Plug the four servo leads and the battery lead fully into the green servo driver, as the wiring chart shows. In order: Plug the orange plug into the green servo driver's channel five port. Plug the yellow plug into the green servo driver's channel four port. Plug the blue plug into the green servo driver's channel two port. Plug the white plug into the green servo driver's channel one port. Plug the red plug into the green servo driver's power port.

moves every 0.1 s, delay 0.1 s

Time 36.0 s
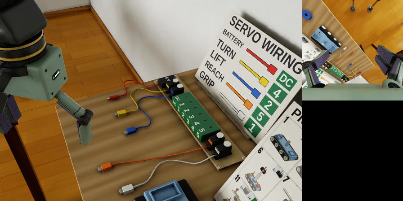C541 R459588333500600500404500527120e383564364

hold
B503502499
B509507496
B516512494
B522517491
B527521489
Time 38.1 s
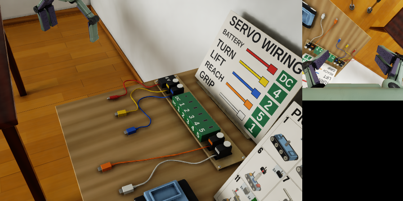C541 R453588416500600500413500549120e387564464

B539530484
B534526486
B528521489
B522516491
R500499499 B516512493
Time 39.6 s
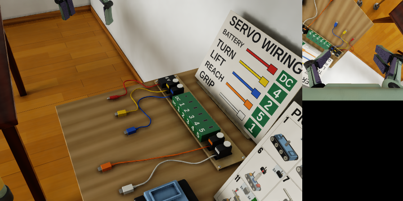C541 R462594438512599503406510533107e387565487

R533528512499470482460
R532526511497470481460
R529522509494470482460
R527519507492470483460
R525515503490471484460
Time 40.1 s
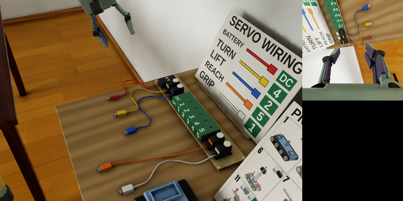C541 R479607443538592511411540478061e382567488

R524513499487470485467
R522511497485470486500
R520510495483470488500
R517508493482471490500
R515507491481471491500
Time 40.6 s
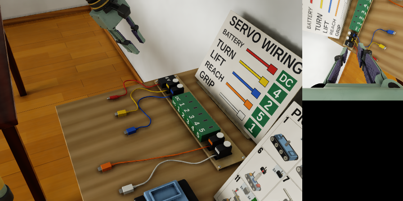C541 R490613441552585512448542426028e385567488

R514507490480471492500
R513506489480472494500
R512505488480472495500e518503501
R510504487480472497500
R510503486479472498500e521504500
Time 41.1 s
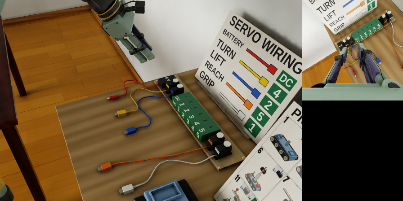C541 R497616435555583509500511401028e394568488

R510502485479472499500e526515503
R510502485480471500500e528515502
R509503485480471501500e525507498
R508504484480471502500
R506505483481471503500
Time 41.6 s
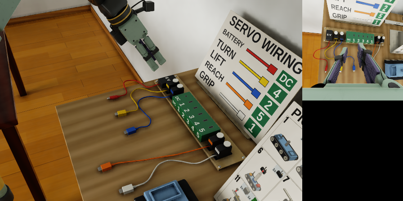C541 R502618427550586505551475418028e408572488

R505507485482471504500
R504509487483473505500
R503510490487477505500
R501509493491482504500
R500505496495490503500
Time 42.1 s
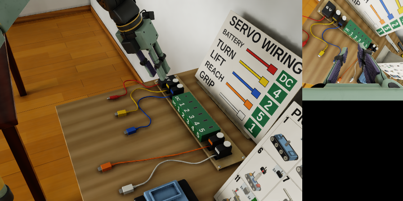C541 R504623420541591502583464458028e417571485

R500502498498496501500
R500500500
hold
hold
hold
R491504486499505504500
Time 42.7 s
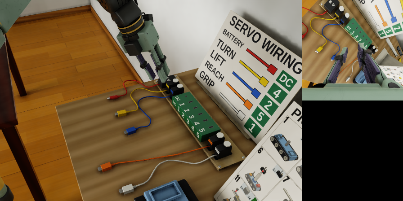C541 R504623420540592502585464461028e417571484

R482508472498511508500
R474510461498515511500
R470512456497516514500e526508492
R468518452497518516500
R469523452497519516500
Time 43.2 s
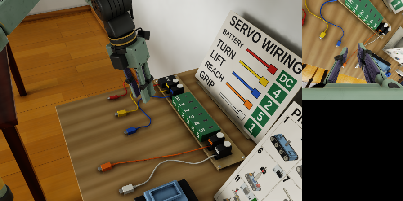C541 R490629400518598491578480441028e429574481

R469527454496521517500
R470529457496522518500
R474533464496522518500
R478536471496523519500e537536478
R485533482496520516500
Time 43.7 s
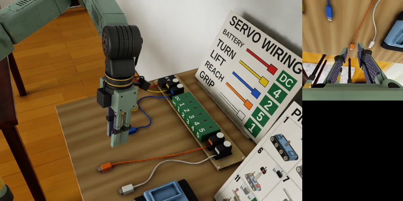C541 R476644380485598485555496417028e445582472

R492528491497515512500
R497515498498508507500
hold
R500500500
hold
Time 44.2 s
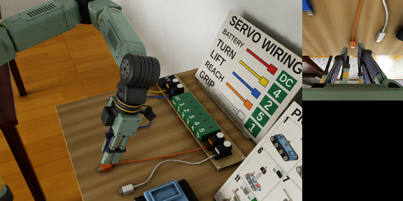C541 R473653376466593485539500408028e454594467

hold
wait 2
R502509501501498499500
R503518502501496499500
R502519502
R501516502
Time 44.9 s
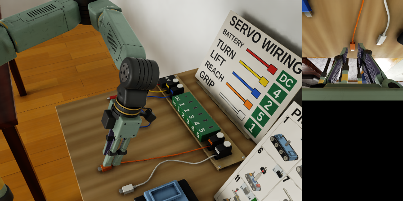C541 R473658377468594485542500409028e453596467

R501512501
R501507501
R500504500
hold
hold
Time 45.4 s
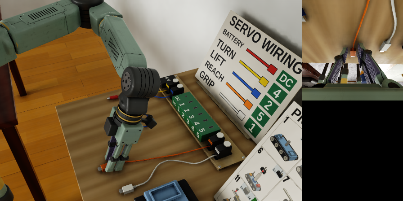C541 R474663377468594485542500409028e453598467

R499501500500500500472
hold
hold
R500501500
hold
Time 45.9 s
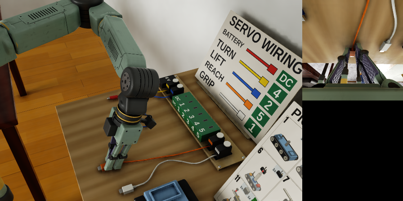C541 R474663377468594485542500409016e453598467

R500501500
hold
hold
R505486503500502499500
R513472506501504498500
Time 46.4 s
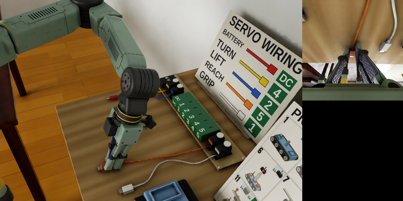C541 R474661378468594485541500409015e453597467

R527465510501506497500
R539466513502508497500
R549469517502511495500e511487486
R554473518502513493500
R556477519502515490500
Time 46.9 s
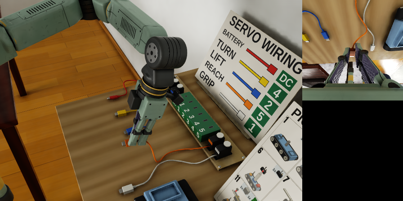C541 R493645384473596491528499404015e456589463

R557480519502518487500
R557482519501521482500
R557484520500524478500
R549487519498524477500
R539491516496524476500
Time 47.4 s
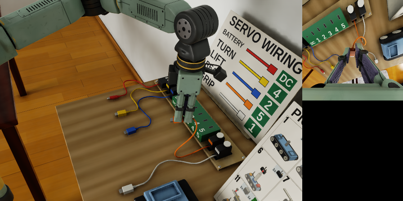C541 R525634395503600497486497401015e458584460

R530496513493523476500
R524500511491523477500
R520503511489523478500
R516504511487523478500
R512505511485522479500
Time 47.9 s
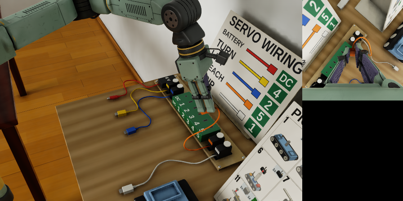C541 R537634401534591475449496414015e449593471

R510506511483521480500
R507509510481521481500
R505511509480520483500
R502514509479519485500
R500518508479518486500
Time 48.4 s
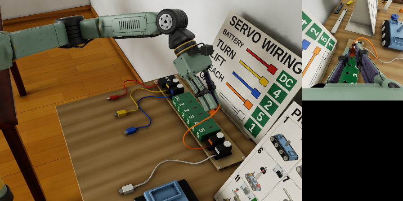C541 R541639407542557429416494446015e433630477

R498522505482514489500
R498523502486510492500
R499514501493505496500
R500505500
hold
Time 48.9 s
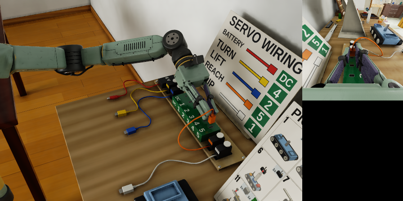C541 R540647409536535413408495460015e431645470

R500500500500500500500
hold
R500500500
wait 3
R501502498
R501504497499500500500
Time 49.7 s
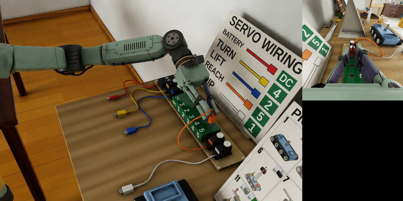C541 R540647408536535413408495460015e431645470

R501505498
R500505499
R500505499
R501505500
R501504500
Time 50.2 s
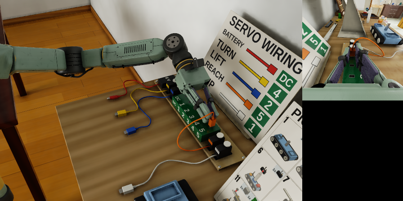C541 R541649408536534413408495460015e431647469

R500505500
hold
hold
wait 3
R501504499
R501506499
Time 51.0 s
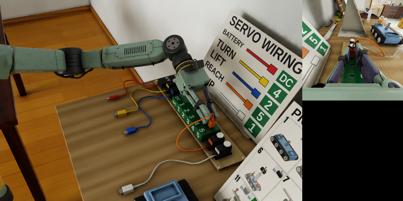C541 R541650408536534413408495460015e431647469

R501508499
R501510499
R501510500
hold
hold
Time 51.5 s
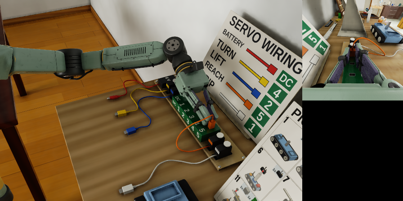C541 R541652408536533413408495461015e430648468

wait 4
R500503499502500501500
R500500499
hold
R500500499
hold
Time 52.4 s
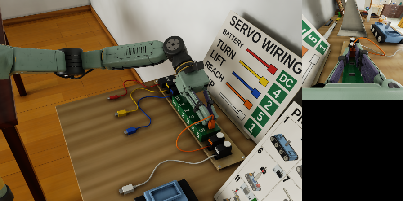C541 R541652408535535413408495460015e431647469

hold
hold
R500500499500500500514
R500500499500500500513
hold
hold
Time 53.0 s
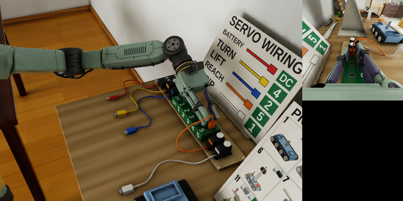C541 R541652407535535413408495461028e431647469

hold
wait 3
R496495509
R491489518500499501500
R488480525503495507500
R486473526507490515500
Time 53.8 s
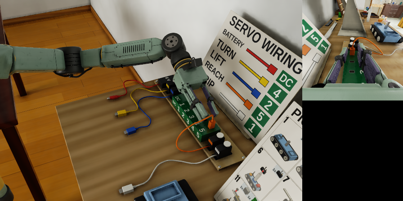C541 R539649411536535413409494460028e429647471

R484470522511485522500e489456529
R482472515513482526500e493446527
R479475511514480528500
R477480507513481528500
R475484506513481528500
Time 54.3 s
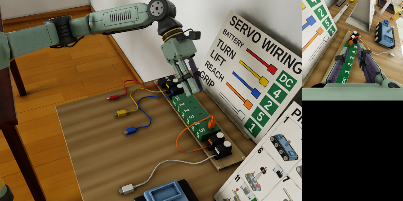C541 R529634422536569437435471430028e424615486

R472487506514480529500
R467491505514480529500
R463495504513480529500
R459499505514480529500
R456505505514480528500
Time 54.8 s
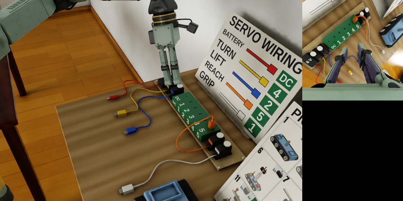C541 R511629425510594468484470406028e427587485

R452515505513481528500
R450526505512482528500
R453536504510485523500
R460542503508488518500
R474542502505493511500
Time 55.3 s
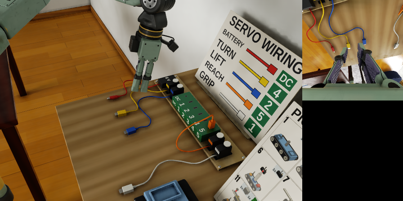C541 R486642428473596488524494403028e426581484

R487536501502496506500e502518503
R495522500
R499507500500500501500
hold
hold
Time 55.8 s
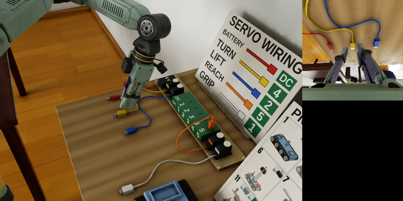C541 R481654428466593490529500404028e427585484

R500500500
hold
hold
R500508500
R500515500
R499517499
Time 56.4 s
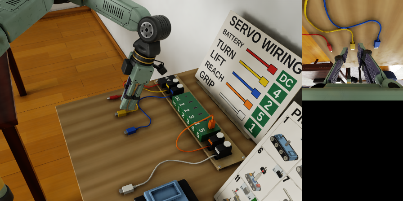C541 R481657428466593490529500404028e428587485

R499515500
R499511500
R500507500
R499505500
hold
